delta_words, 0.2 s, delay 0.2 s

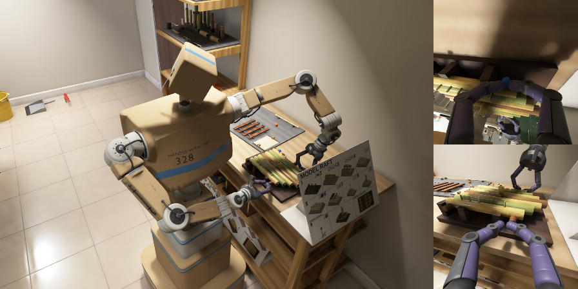R 228 955 971, 67 24 70, 72 0 -69, 2, tips 0 -10 146, 0 8 146. L 414 959 1078, -43 90 -4, 52 21 -83, 7, tips 0 13 130, 0 -11 131. Base. Camera 1010, 0 60 80, 100 -1 0

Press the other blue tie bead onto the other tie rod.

R right 0 open 4i500503501 L left 1 near 1 tipaway 0 close 7t500495497i500508496 B500500500
